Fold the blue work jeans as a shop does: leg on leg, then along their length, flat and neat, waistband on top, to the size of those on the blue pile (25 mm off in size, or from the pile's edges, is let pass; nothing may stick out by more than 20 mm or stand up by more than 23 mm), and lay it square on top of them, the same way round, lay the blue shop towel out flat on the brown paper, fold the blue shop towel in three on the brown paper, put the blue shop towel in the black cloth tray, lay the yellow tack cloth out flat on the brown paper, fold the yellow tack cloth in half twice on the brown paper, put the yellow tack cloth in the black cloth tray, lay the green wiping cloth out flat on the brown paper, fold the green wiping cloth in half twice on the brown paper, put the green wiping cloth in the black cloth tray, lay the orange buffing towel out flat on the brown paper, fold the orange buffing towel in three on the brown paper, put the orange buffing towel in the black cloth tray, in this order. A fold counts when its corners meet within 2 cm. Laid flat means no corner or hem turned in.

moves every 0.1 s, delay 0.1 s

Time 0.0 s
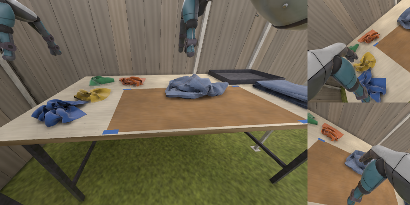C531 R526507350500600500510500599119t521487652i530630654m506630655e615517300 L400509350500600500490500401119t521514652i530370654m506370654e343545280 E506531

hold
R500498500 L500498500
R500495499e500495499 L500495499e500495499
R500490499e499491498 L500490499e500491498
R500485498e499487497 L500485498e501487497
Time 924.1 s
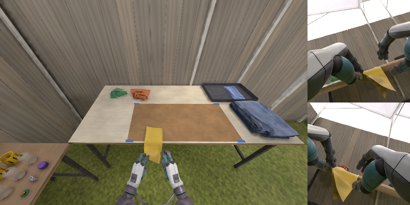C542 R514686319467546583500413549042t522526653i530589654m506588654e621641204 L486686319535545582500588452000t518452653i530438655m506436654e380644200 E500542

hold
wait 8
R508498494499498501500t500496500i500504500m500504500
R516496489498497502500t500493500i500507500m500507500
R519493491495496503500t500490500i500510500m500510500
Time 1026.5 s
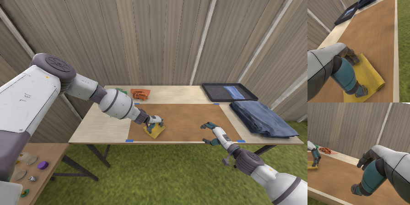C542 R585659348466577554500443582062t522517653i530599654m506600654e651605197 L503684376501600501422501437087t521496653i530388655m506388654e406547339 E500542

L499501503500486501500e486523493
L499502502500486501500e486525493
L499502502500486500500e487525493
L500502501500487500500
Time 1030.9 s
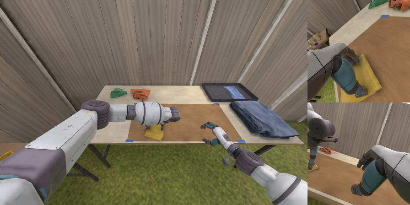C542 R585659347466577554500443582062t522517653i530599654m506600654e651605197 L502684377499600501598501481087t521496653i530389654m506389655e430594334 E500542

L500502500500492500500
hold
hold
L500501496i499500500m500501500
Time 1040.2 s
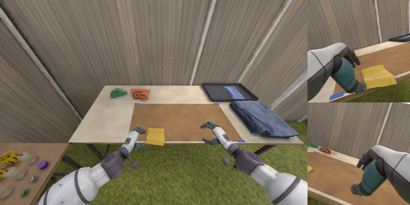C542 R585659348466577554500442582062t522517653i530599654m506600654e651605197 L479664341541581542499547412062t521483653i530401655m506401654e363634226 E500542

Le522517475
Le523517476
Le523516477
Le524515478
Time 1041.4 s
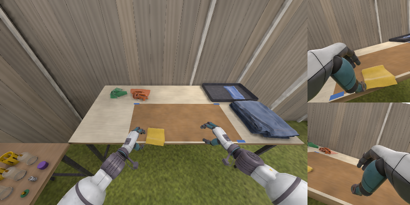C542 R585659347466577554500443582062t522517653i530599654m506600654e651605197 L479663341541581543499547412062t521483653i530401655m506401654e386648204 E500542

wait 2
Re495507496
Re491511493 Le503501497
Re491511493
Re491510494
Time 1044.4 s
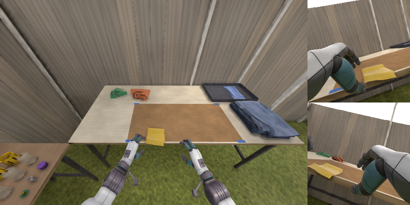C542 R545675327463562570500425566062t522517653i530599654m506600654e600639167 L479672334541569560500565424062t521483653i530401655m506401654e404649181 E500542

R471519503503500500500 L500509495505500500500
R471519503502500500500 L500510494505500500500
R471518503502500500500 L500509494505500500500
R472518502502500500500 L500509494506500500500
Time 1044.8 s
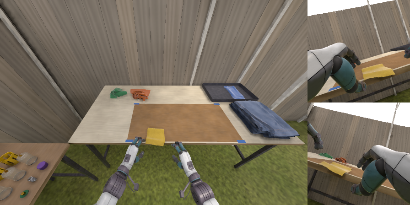C542 R532684328463558572500422563062t522517653i530599654m506600654e590645170 L479676332541564565500571430062t521483653i530401655m506401654e413649174 E500542

R472519502502499500500 L500509494506500500500
R471519503502499500500e483510512 L500509494505500500500
R471519503503500500500 L500508495505500500500
R479513502 L500507496
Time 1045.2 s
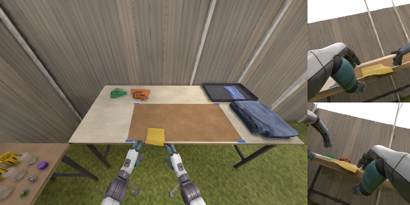C542 R520692330463556574500420560062t522517653i530599654m506600654e580650174 L479679330541559570499577436062t521483653i530401655m506401654e423649169 E500542

R491508499
hold
hold
hold
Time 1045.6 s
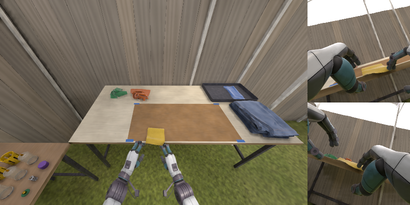C542 R514696331463554576500419558062t522517653i530599654m506600654e576653177 L479681330541557572499579438062t521483653i530401655m506401654e426650169 E500542

hold
hold
R500499500 L501500500
hold
hold
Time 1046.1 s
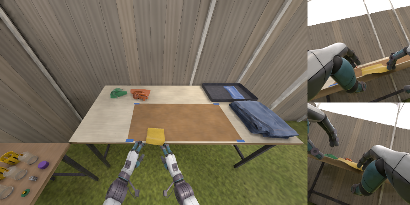C542 R514696331463554575500419559062t522517653i530599654m506600654e576653177 L479681330541557572499579438062t521483653i530401655m506401654e426650169 E500542

Rt500503500i500504500m500504500
Rt498515501i499512500m500514501
Rt496512501
Rt497512501i499509500m500514501
Rt500514500i500505500m500512499
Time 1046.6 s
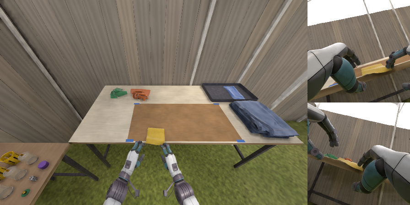C542 R514696331463554575500419559063t520527654i530608654m506611655e576653177 L479681330541557572499578438062t521483653i530401655m506401654e426650169 E500542

Rt502515499i500504500
Rt503516498i500504500
Rt502511499
Rt501507499i500503500
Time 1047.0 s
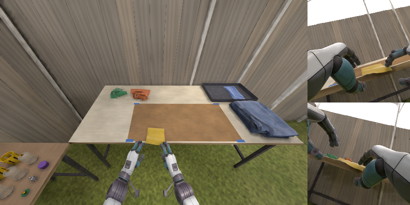C542 R514696331463554575500419559055t521543653i529614654m506622654e576653177 L479681330541557572499578438062t521483653i530401655m506401654e426650169 E500542

Ri500503500
hold
Ri500503500
R500500501i500503500
R499499505
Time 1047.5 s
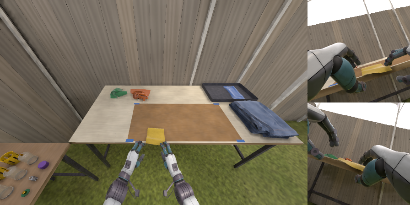C542 R514696331463554575500419559051t522550652i529619655m506623654e576653177 L479681330541557572499578438062t521483653i530401655m506401654e426650169 E500542

R499498509i500503500
R499498511
R498498511
R498498510
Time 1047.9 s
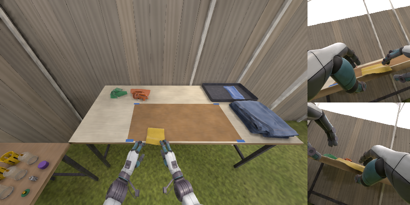C542 R514695335463554575500419559053t522550652i529623654m506623654e575654179 L479681330541557572499578438062t521483653i530401655m506401654e426650169 E500542

R499498509
R500498510
R500498510
R500498510
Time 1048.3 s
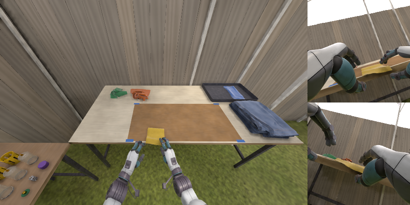C542 R513694340463554575500419559053t522550652i529623654m506623654e575655183 L479681330541557572499578438062t521483653i530401655m506401654e426650169 E500542

R500497510
R500494508
R500492505
R499491502
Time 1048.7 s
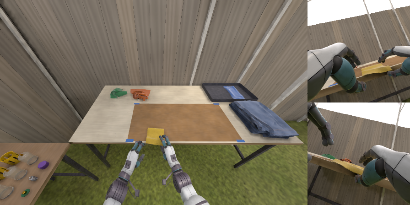C542 R513692343463554575500419559053t522550652i529623654m506623654e574657186 L479681330541557572499578438062t521483653i530401655m506401654e426650169 E500542

R499490501
R500490500
R500490500
R500494500
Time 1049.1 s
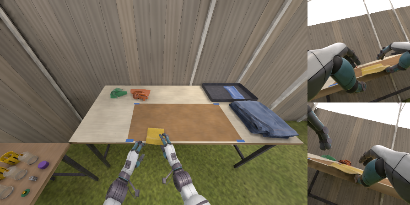C542 R513688344463555575500419559053t522550652i529623654m506623654e574656185 L479681330541557572499579438062t521483653i530401655m506401654e426650169 E500542

hold
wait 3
R500498500
R500496501
hold
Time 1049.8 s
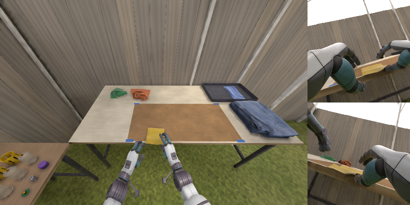C542 R513687344463554575500419559053t522550652i529623654m506623654e574656185 L479681330541557572499578438062t521483653i530401655m506401654e426650169 E500542

hold
hold
hold
Ri501492501m500486500
Ri501486502m499487500
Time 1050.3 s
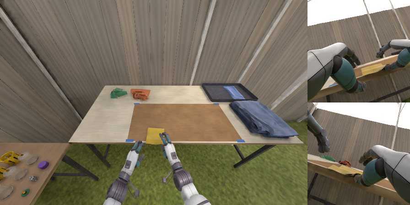C542 R513686344463554575500419559053t522550652i529623655m506623654e574656185 L479681330541557572499578438062t521483653i530401655m506401654e426650169 E500542

Ri503488502m497494503
Ri502486501m498492502
Ri501486500m499491501
Ri500486500m500489500
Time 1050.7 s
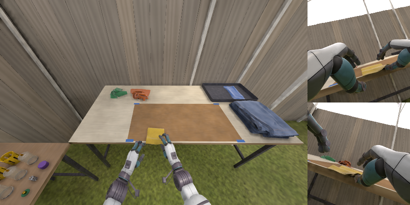C542 R513686344463554575500419559038t522550652i532605657m504609657e574656185 L479681330541557572499578438062t521483653i530401655m506401654e426650169 E500542

Ri499489500m501490500
Rt500499500i499490500m501490500
Ri499490500m501490500
Ri500490499m500490499
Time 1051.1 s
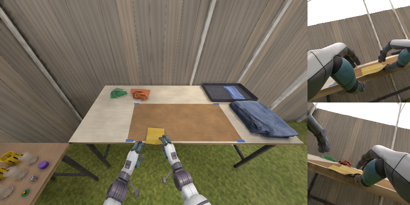C542 R513686344463554575500419559024t522550652i531590657m505596656e574656185 L479681330541557572499578438062t521483653i530401655m506401654e426650169 E500542

Rt500499501i500489499m500490499
Ri499489498m500490499
Rt500496501i499494499m501496499
Rt500501500i499494499m501496499
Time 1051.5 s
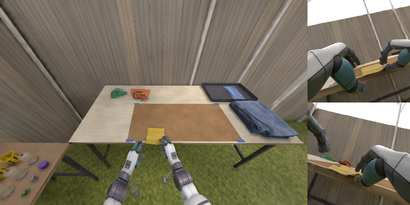C542 R513686344463554575500419559012t521548653i531577655m505583655e574656185 L479681330541557572499578438062t521483653i530401655m506401654e426650169 E500542

Rt500503500i500494500m501494499
hold
Rt500503500i500494500m500495500
Rt500504500i500494500m500495500
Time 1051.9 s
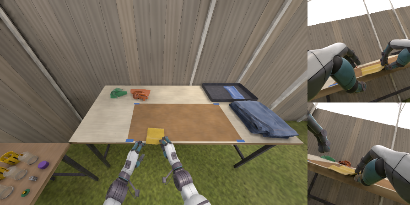C542 R513686344463554575500419559004t522550653i530571655m506578654e574656185 L479681330541557572499578438062t521483653i530401655m506401654e426650169 E500542

Ri500494500m500495500
Rt500505500i500493499m500495500
Ri499491498m500495500
Rt500502499i499496499m500495500
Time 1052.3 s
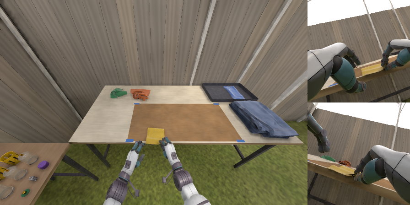C542 R513686344463554575500419559000t521550655i531568656m506572654e574656185 L479681330541557572499578438062t521483653i530401655m506401654e426650169 E500542

Rm500495500
Rm500495500
Rm500494500
Ri500497499m500494500
Rt501505499i500496499m500498499
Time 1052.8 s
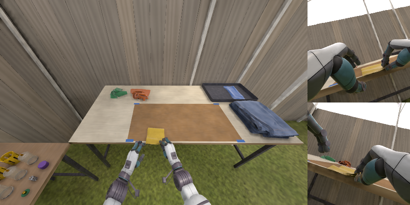C542 R513686344463554575500419559000t521548654i530567656m506567655e574656185 L479681330541557572499579438062t521483653i530401655m506401654e426650169 E500542

Rt502515496i500490497m500495497
Rt503525491i499483494m501492495
R500499501499500500500t504531487i499479491m501489494
R500496501498500500500t504531487
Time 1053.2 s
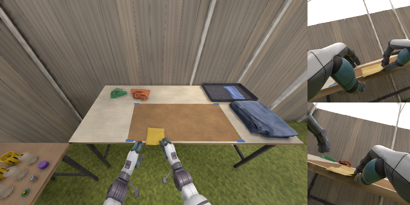C542 R513686344463554575500419559000t521548655i530565656m505567655e574656185 L479681330541557572499578438062t521483653i530401655m506401654e426650169 E500542

R500493502497500500500
R500491504496500500500i492485493
R500490505496500500500t504527489 L500499501
R500492504496500500500
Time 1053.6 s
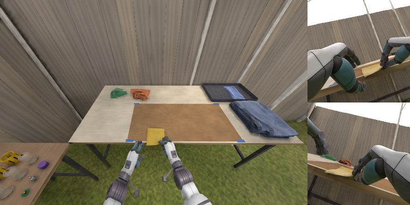C542 R513683345463558573500421562000t520552653i536561654m505566655e573657185 L479681330541557572499578438062t521483653i530401655m506401654e426650169 E500542

R500492504496500500500i497482492 L500500500
R501492504495500500500
R501491505495500500500
R500491505495500500500
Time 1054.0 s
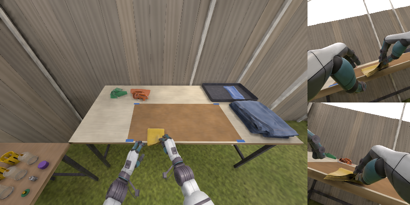C542 R513680347463562569500426567000t519552653i534563655m505566655e571657185 L479681330541557572499579438062t521483653i530401655m506401654e426650169 E500542

R500491505495500500500i494484493
R500492505494500500500
R500493504495500500500
hold
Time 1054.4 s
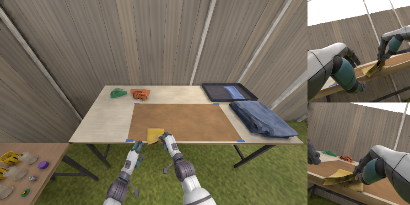C542 R513676349463568563500432573000t519552653i535562655m505567655e568658187 L479681330541557572499579438062t521483653i530401655m506401654e426650169 E500542

hold
hold
hold
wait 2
Le495500501
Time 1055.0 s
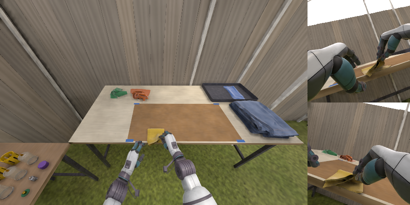C542 R513676349463569562500433574000t519552653i535562655m505567655e567658187 L479681330541557572499578438062t521483653i530401655m506401654e426650169 E500542

Le489500503
Le487500503
Le489499504
Le489499503
